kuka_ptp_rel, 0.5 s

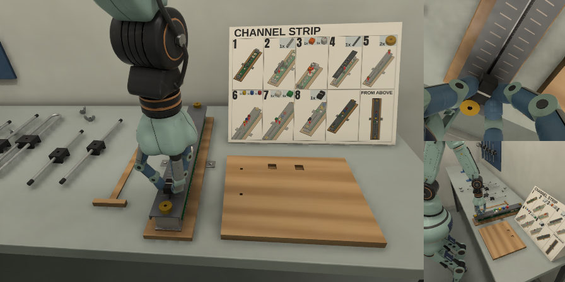R joints 2 12 140 1 21 70, 296 -13 71, 0 0 -100, 28 -96 0, 8, tips 0 -25 146, 5 2 147, -5 2 147. Torso joints 280. Base. Camera -8 -226 404, 76 34 -56, 38 -92 -5

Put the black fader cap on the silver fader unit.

PTP_REL {A1 -0.02, A2 0.24, A3 0.29, A4 0.02, A5 -0.53, A6 0.00}
GRIP(18.8)
